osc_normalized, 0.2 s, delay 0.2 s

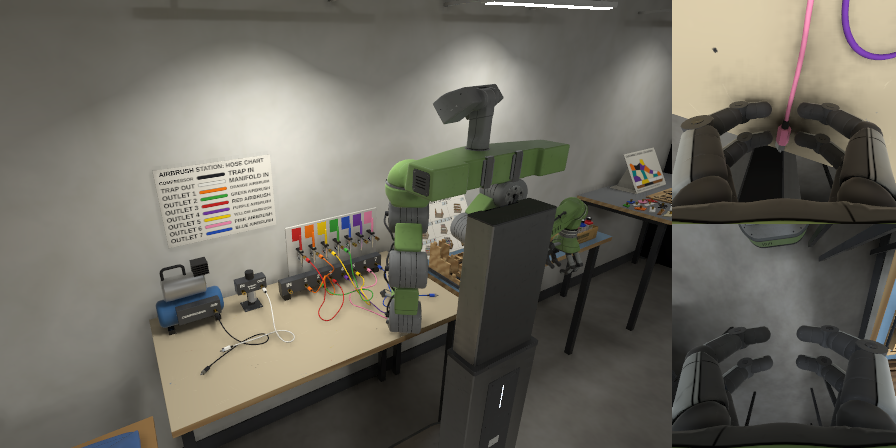R 16 -512 195, 0 0 -100, 100 -8 0, 25, tips 18 -21 131, 18 21 130, -18 21 131, -18 -21 131. L 247 74 3, 0 0 -100, 40 -92 0, 25, tips 18 20 130, 18 -20 131, -18 -20 131, -18 20 130. Base. Camera -768 885 982, 81 -43 -39, -48 -88 -3

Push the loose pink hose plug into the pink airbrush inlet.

[0.000, 0.000, 0.000, 0.000, 0.000, 0.000, 0.60, 0.000, 0.000, 0.000, 0.000, 0.000, 0.000, 0.000, 0.000, 0.000, 0.000, 0.000, 0.000, 0.000, 0.000, 0.000, 0.000, 0.000, 0.000, 0.83, 0.000, -0.012, 0.000, 0.000, 0.024, 0.000, 0.000, 0.024, 0.000, 0.000, -0.023, 0.000, 0.000, 0.000, 0.000]
